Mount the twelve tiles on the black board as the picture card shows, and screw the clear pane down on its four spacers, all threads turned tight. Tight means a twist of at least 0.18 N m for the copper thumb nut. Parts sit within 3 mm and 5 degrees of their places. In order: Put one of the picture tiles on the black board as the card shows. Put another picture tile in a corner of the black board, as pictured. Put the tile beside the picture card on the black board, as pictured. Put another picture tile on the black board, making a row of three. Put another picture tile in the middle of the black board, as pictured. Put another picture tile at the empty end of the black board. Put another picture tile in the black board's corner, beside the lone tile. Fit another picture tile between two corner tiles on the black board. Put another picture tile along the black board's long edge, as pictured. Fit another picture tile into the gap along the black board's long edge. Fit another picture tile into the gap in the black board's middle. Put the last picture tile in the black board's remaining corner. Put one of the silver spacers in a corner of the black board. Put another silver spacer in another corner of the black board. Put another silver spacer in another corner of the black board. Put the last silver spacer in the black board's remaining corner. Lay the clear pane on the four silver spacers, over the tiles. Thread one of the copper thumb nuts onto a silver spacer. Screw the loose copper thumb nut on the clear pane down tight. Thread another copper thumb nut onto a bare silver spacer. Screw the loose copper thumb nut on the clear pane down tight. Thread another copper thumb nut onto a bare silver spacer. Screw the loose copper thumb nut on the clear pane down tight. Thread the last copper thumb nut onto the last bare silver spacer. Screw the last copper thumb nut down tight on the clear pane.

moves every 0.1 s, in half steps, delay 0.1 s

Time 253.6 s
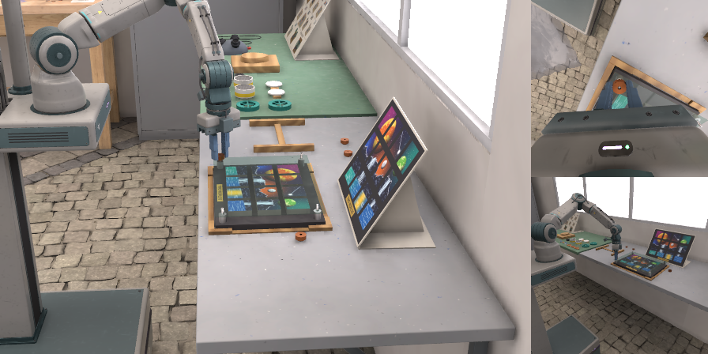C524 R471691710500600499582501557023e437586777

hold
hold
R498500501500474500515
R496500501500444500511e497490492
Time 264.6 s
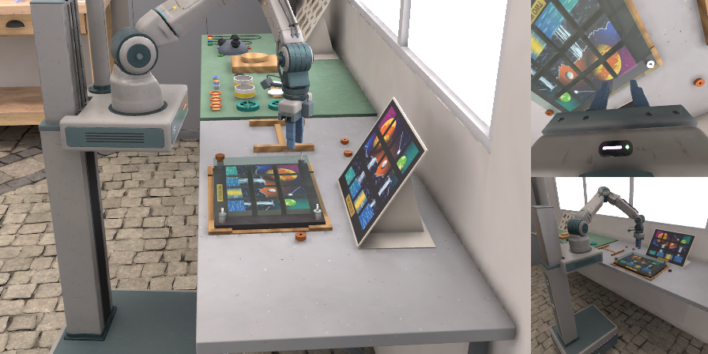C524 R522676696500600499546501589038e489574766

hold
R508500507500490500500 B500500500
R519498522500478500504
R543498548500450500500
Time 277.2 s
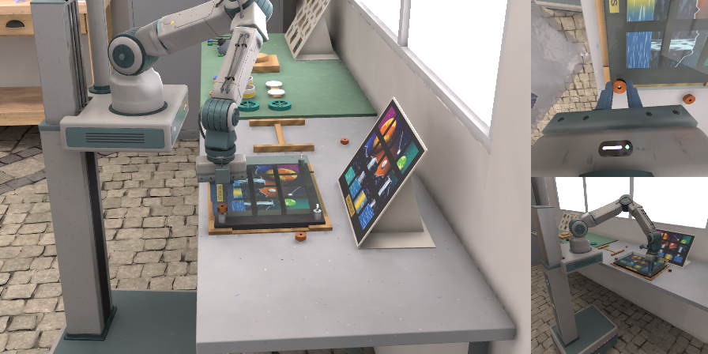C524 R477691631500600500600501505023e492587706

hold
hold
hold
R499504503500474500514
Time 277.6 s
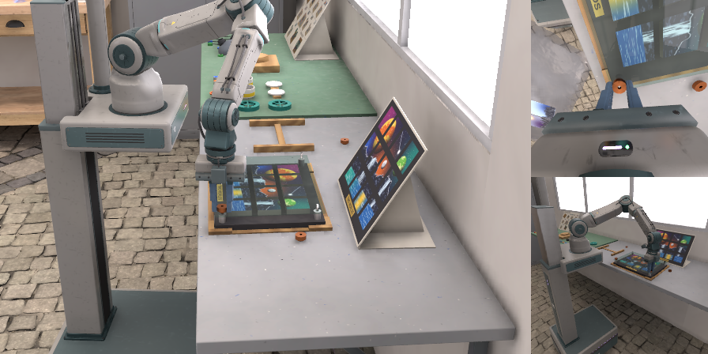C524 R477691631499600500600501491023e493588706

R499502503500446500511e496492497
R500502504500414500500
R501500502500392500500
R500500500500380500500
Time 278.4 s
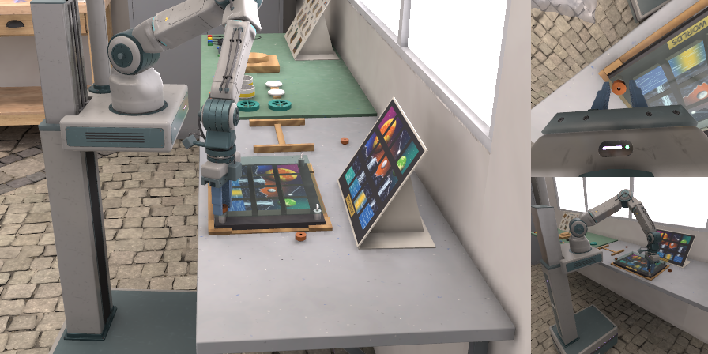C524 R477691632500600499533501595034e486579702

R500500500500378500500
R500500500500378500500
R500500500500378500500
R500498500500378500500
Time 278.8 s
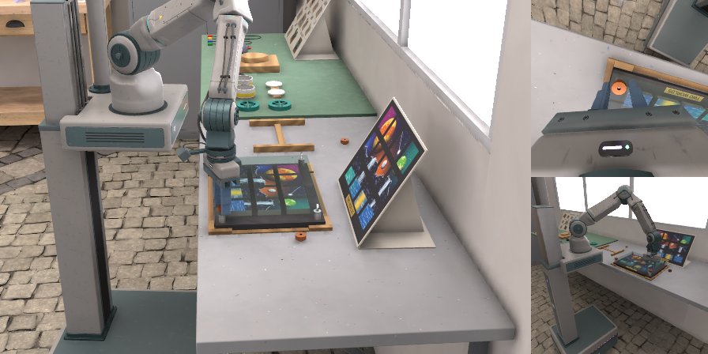C524 R478691632500600499448501585034e480573698

R498498501500378500500
R498498501500378500500
R500500500500378500500
R500500500501378502500e467488478
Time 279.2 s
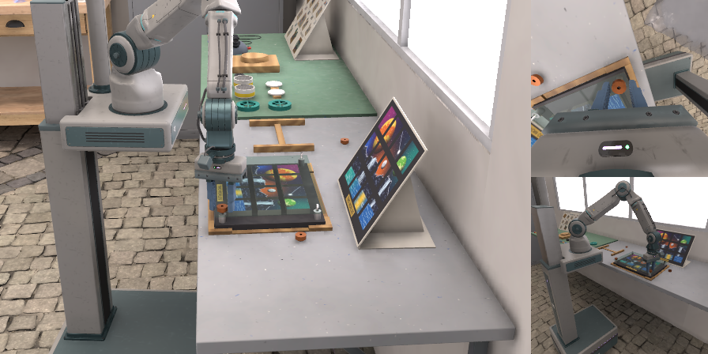C524 R477691632501600500401501514034e471568693

R500498500501378502500
R500500500500378500500
R500500500500378500500
R498500501500378500500
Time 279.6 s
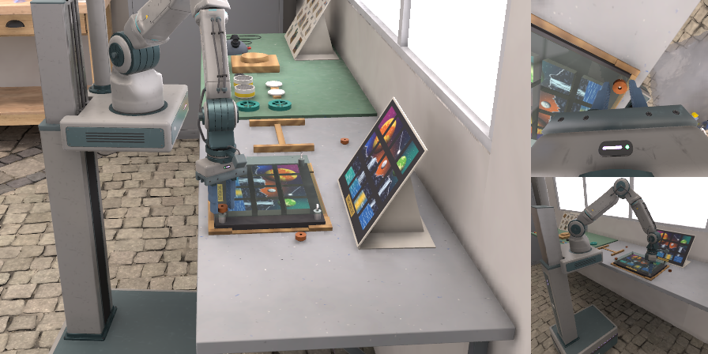C524 R477691632500600500426500433034e464565688

R500500500500378500500
R500498500502380499500
R500498500500380500500
R500500500500378500500
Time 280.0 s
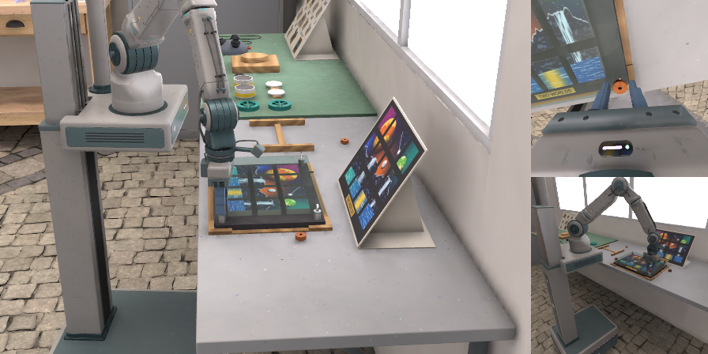C524 R477690632500600501504501400034e455563683

R501500502500378500500e466500481
R500500500500378500500
R500500500500378500500
R500500500500380500500
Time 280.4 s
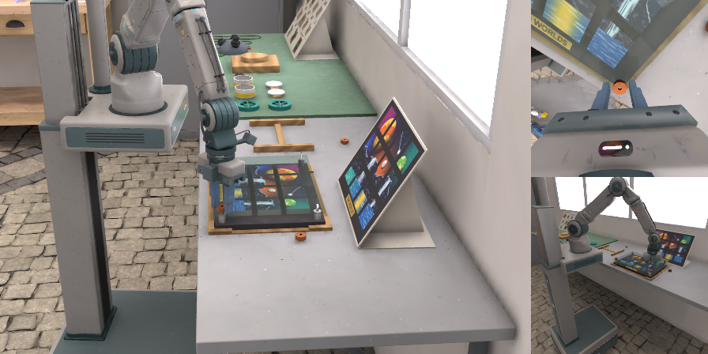C524 R477690632499600500580501440034e447563678

R500498500500380500500
R500498500500378500500
R498500501500382500500
R500500500500400500500
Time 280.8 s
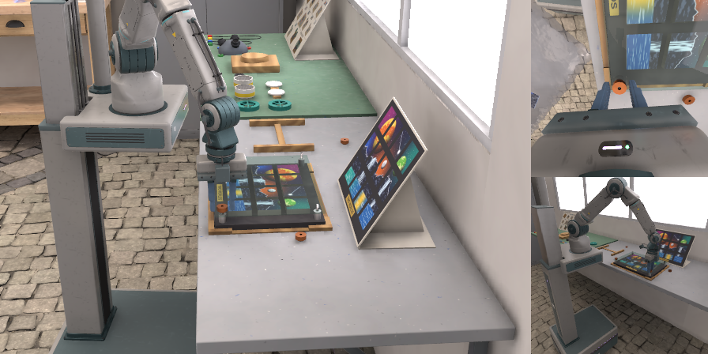C524 R477690631499600499597501523034e438564673

R500500500502422499484e454514474
R500500500502456499500
R499500498
R500500500500498500500
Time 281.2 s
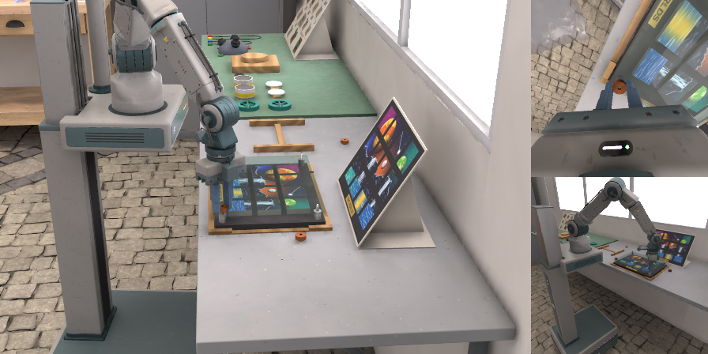C524 R477690631500600500576500565024e430566669

hold
R500500500500502500492
hold
hold
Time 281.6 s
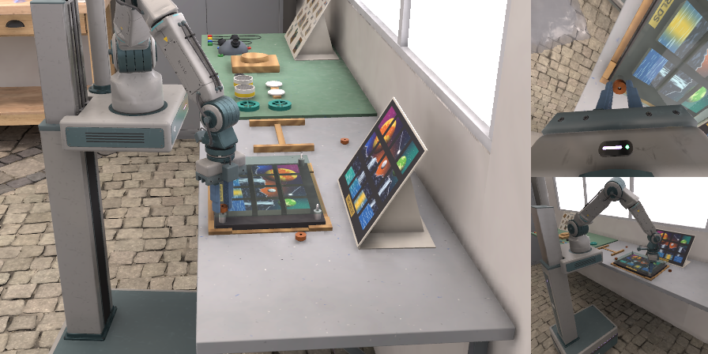C524 R477690631499600500577501564023e430566669

R500500500500528500500
R500500500500562500500
R500500500500592500500
R500500500500610500500
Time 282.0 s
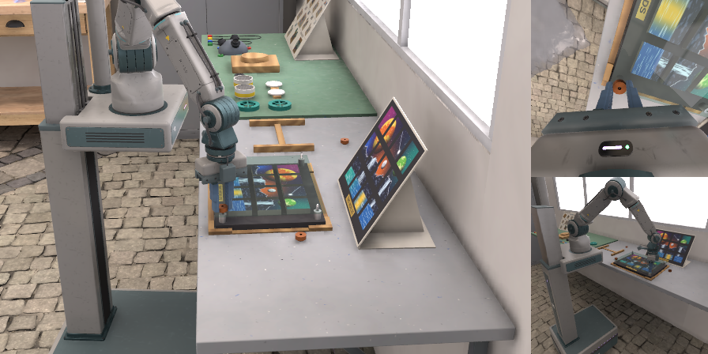C524 R477690632500600500592500540023e432566670

R500500500500618500500
R500500500500620500500
R500500500500620500500
R498500501501622502500
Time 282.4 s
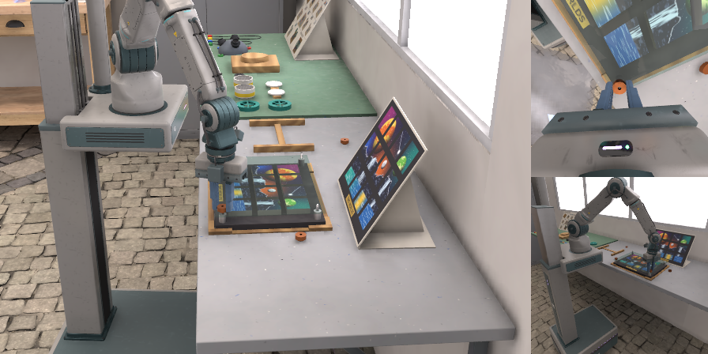C524 R477690632500600500591500458023e440564674

R498500501501622502500
R498500501501622502500
R496500502501620502500
R496500502501620502500
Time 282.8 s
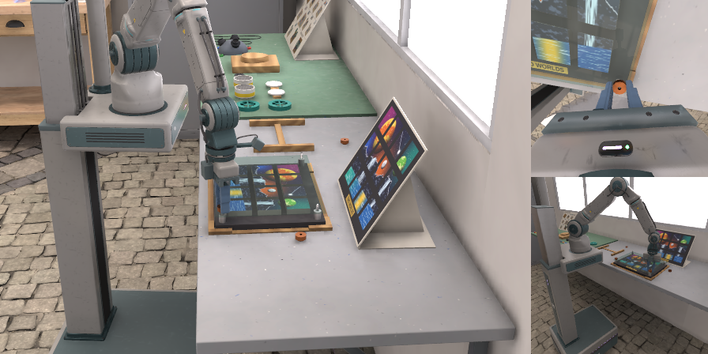C524 R477690632500600501525501403023e448563679

R496500502501620502500
R497500504501622502500
R497500504501622502500
R497500504500620500500
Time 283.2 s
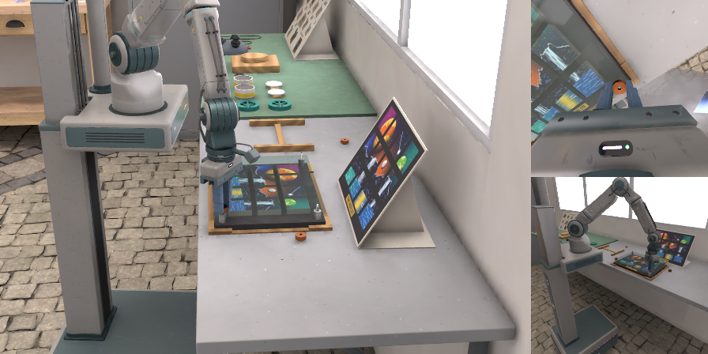C524 R477690632500600500442500418023e456563684

R497500504502620499500
R497502504502622499500
R497502504503622501500
R500502504503620501500
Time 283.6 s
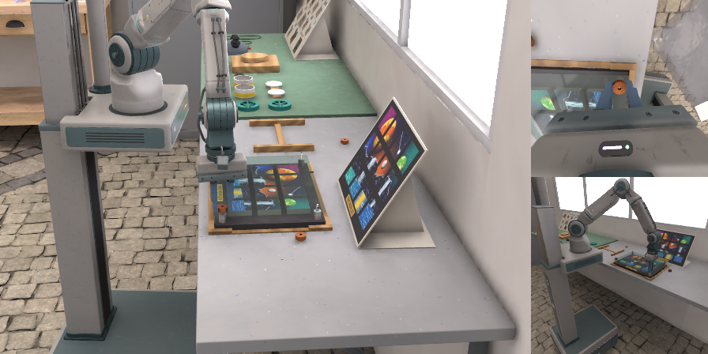C524 R477690631501600500400501492023e464565689

R500502504500620500500
R500500504500620500500
R499500503500620500500
R499500503500622500500
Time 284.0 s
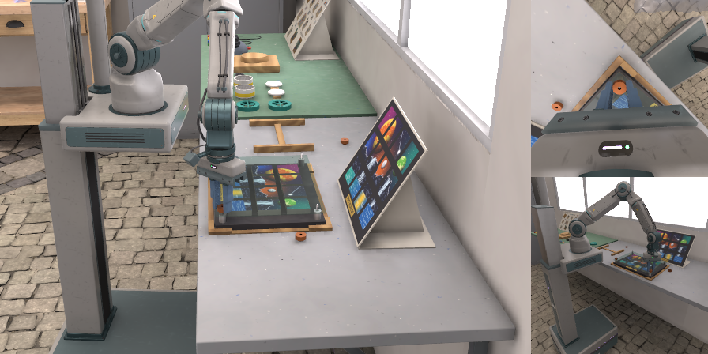C524 R477690631501600499429501571023e472569694

R499500503500622500500
R501500502500620500500
R501500502500620500500
R501500502500622500500
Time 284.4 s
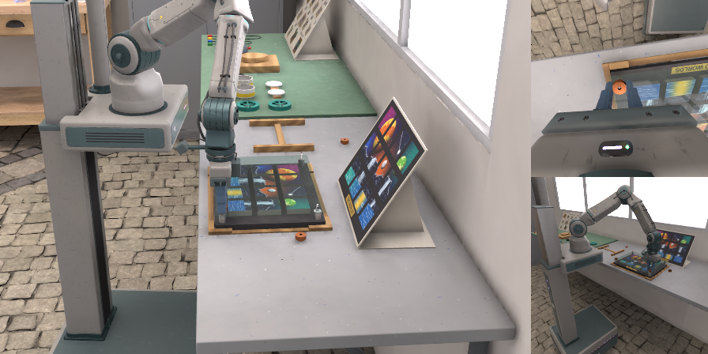C524 R477690631500600499509501600023e480574698

R501500502500622500500e536534523
R501500502500620500500
R501500502500620500500
R500500500500618500500
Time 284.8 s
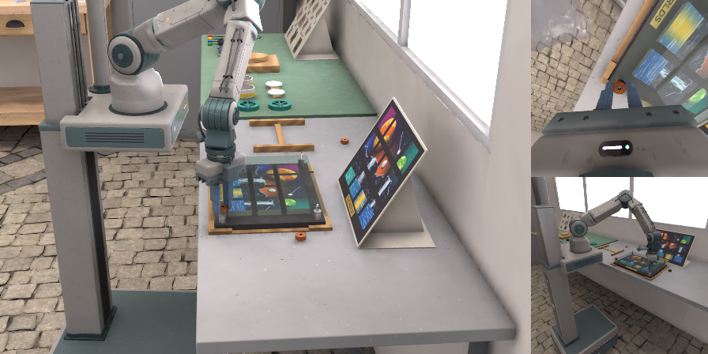C524 R477690631499600499582501558023e487580703

R500500500500602500500
R500500500500580500500
R500500500500546500500
R500500500500518500500
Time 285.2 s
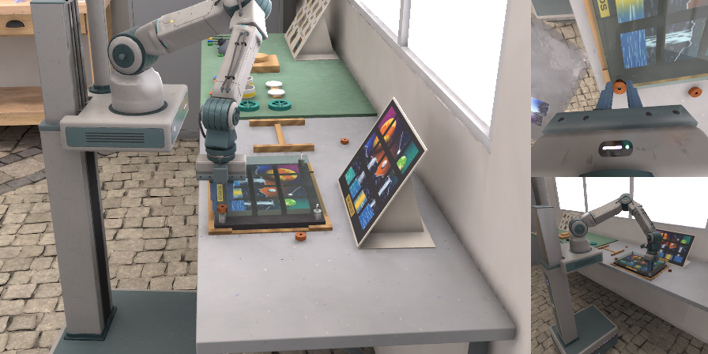C524 R477690632499600500600501494023e491585706

hold
hold
R500500500500474500515e499500498
R498500501500444500511
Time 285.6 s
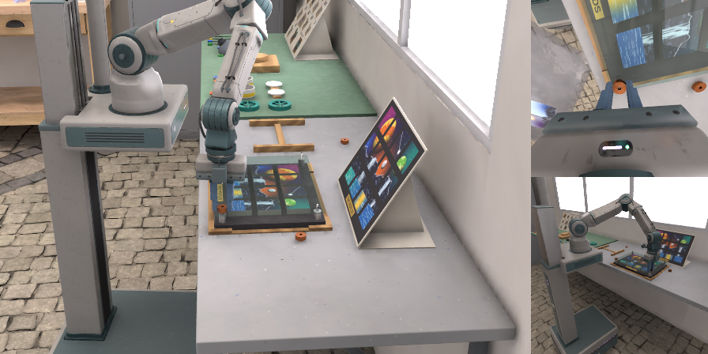C524 R477690632499600500600501492026e491586706

R498500501500412500500
R498498501500390500500
R500500500500380500500
R502500499500376500500
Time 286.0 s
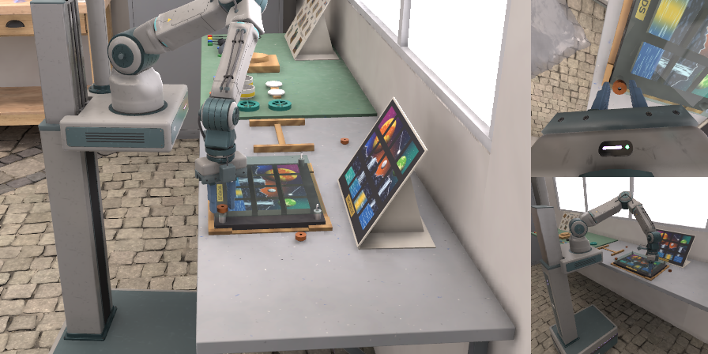C524 R477690632499600499583501556034e489582704

R502498499500376500500e473472482
R499498498500376500500
R498500501500376500500
R500500500500376500500
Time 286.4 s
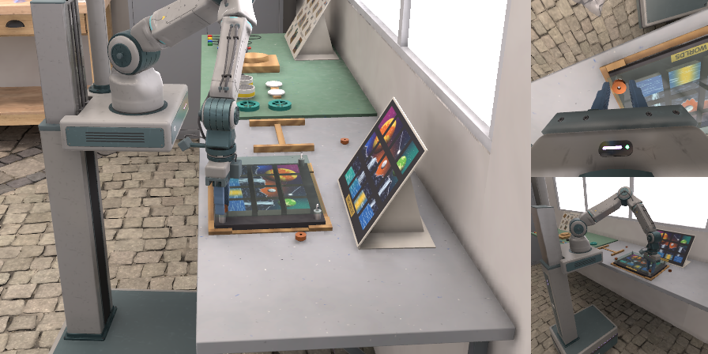C524 R477690632500600499509501600034e483576700

R500500500500376500500
R502500499500376500500
R500500500500376500500
R498500501500376500500
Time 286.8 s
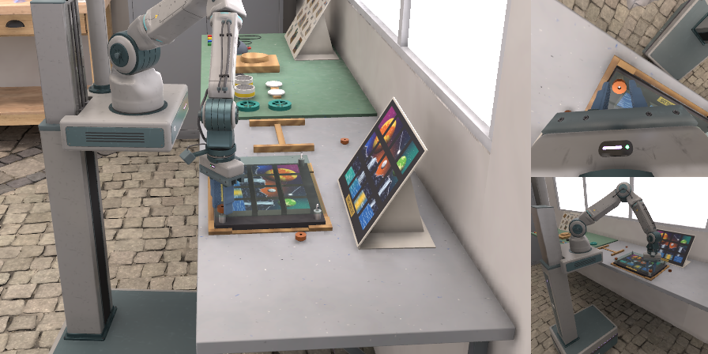C524 R478691632501600499428501569034e475570695

R498498501500376500500
R500500500501376502500
R500500500501376502500
R500500500500376500500
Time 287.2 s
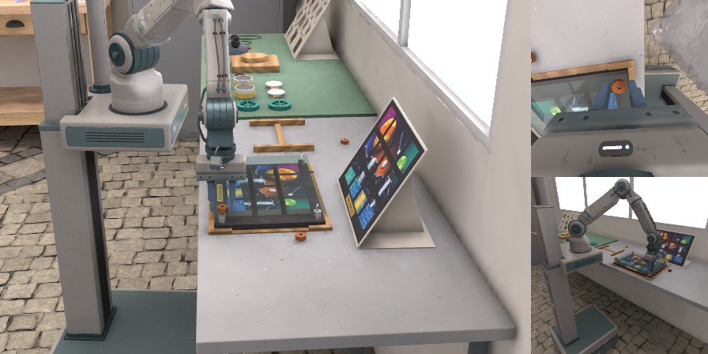C524 R477691632500600500401500487034e466566690

R498498501502376499500
R500498500500376500500
R500500500500378500500
R501500502500378500500e466496481
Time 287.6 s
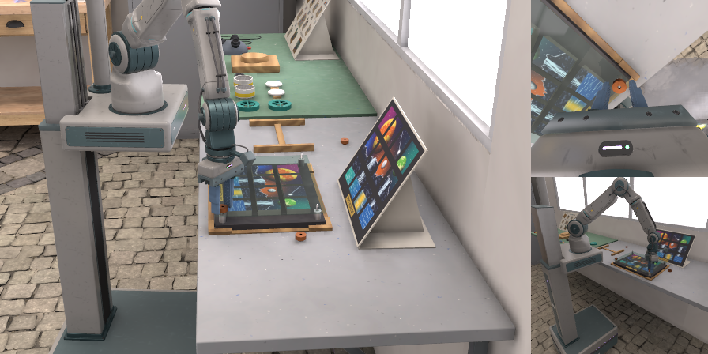C524 R477690632500600500448501415034e458564684

R500500500500376500500
R500500500500376500500
R500500500500376500500
R500500500500376500500
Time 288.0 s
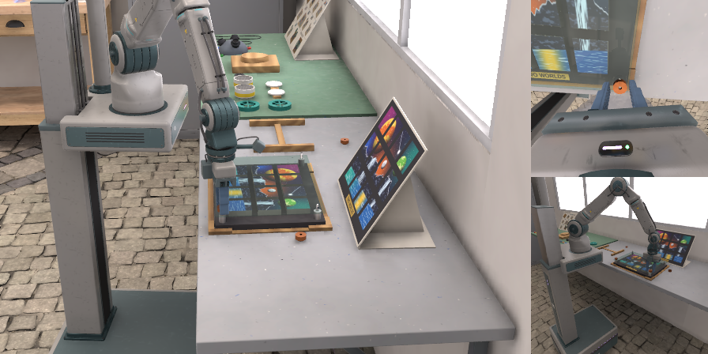C524 R477690632500600501534501406034e450563680

R500500500500376500500
R498500501500380500500
R498500501500398500500
R498500501500424500484
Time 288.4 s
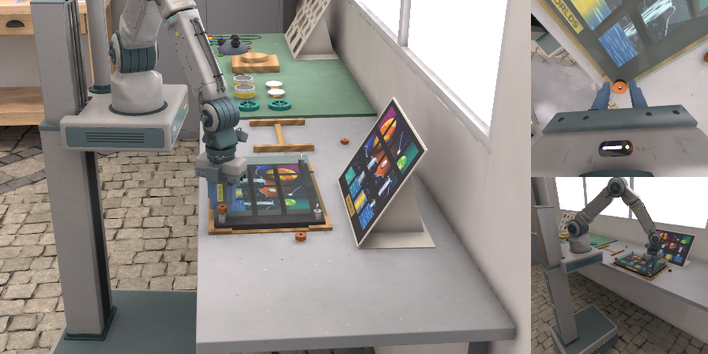C524 R477691632499600500594501465034e441563675

R500500500500458500500
R500500500500484500500
hold
R500500500500500500492
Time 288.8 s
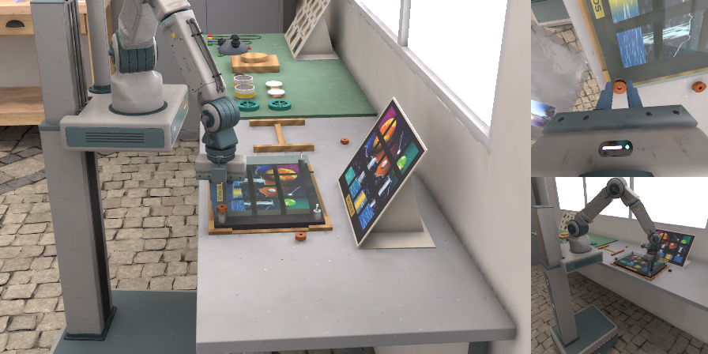C524 R477690631499600500600501492024e438564673

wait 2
R500500500500530500500
R500500500500562500500
R501500502500592500500
R501500502500612500500
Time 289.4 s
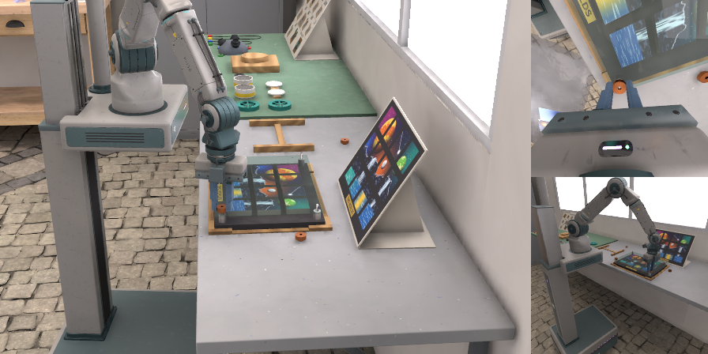C524 R477690631499600500596501471023e440564674

R501500502500622500500
R498500501500622500500
R498500501500622500500
R498500501500624500500
